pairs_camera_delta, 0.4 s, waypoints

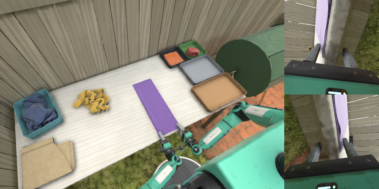R 266 249 1136, -49 -57 66, -9 -71 -69, 62. L 130 301 1099, -37 -63 69, 9 71 70, 62. Base. Camera 1067, 2 -53 -85

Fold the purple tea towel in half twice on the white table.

R: position x=+17 y=+33 z=-15 rotation rx=-0.1 ry=+0.0 rz=+0.0 | L: position x=+19 y=+36 z=-17 rotation rx=-0.1 ry=+0.1 rz=+0.0 | base forward=+0 left=+0 turn_left=+0.0
